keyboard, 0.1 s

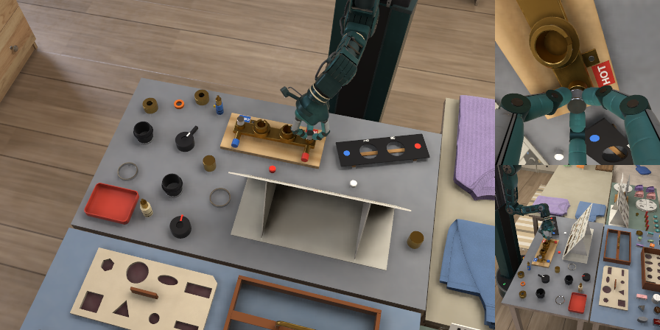R 137 1253 880, 0 100 0, 92 0 39, 16, tips 0 -16 152, 13 7 152, -15 9 152. Base. Camera 1321, -3 85 53, 100 3 0

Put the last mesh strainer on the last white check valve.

> z5 thumb 0 -3 1 index 2 2 1 middle -3 2 1
